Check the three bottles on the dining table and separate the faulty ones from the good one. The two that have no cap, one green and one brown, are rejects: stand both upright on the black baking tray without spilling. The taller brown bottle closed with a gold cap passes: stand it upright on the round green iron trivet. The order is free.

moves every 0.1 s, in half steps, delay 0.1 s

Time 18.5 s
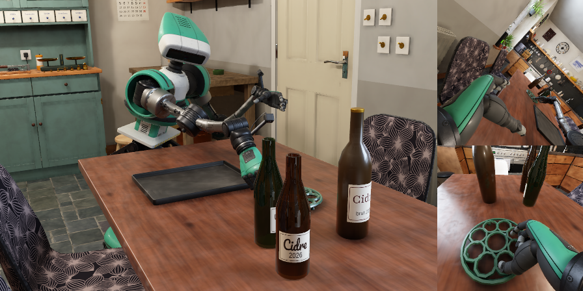C515 R541612562553585497492501400045t515508624i515592625m506543574r490540566l479539560e478582662 L554578740463512408408503538096t515512623i521394624m504394625r487393622l472396602e500626841

R518514534t500497500
R518514534502500501500t499501500i499495501
R517514531t499509500i499489501m500500499r500501498l500501498
R513516525504500502500t499516499i500482500m500500497r500500497l500500497
R511516516t500518499i500477500r500500497l501500497
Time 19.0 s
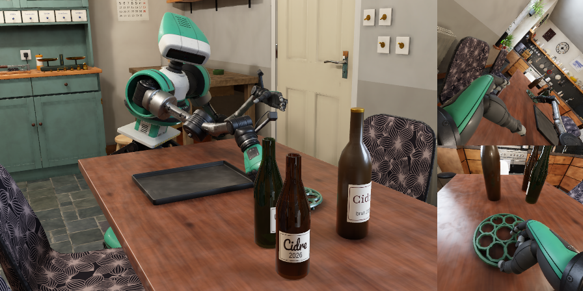C515 R545612569553584495491500400043t516510625i516592626m506544574r490540565l479539559e483588670 L554578740462512408408503538096t515512623i521394624m504394625r487393622l472396602e500626841

Rt500492500i499497500m500500501r500500501l500500501
Rt500488500i498504499l500500502
Rt501486500i498509499
Rt500496499i497509499m500500501
R503516499t500502500
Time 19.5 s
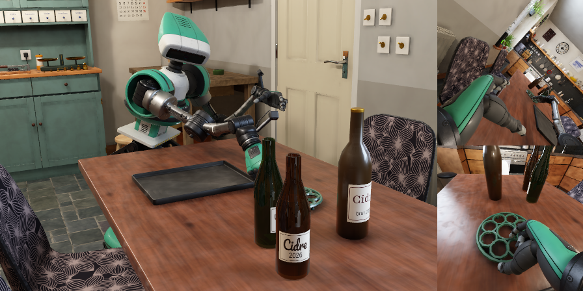C515 R545612571553585495491500400045t515503625i516583625m506544574r490540566l479539559e484589672 L554578741463512408408504538096t515512623i521394624m504394625r487393622l472396602e500626841

R500506496t500498500i497515499
R498494490505502498500t500491500i497522498 L502500496
R491488476506508492500t500486499i498524496
R480486461507514483500t500487499i500518495
R471490446508518477500i502504500
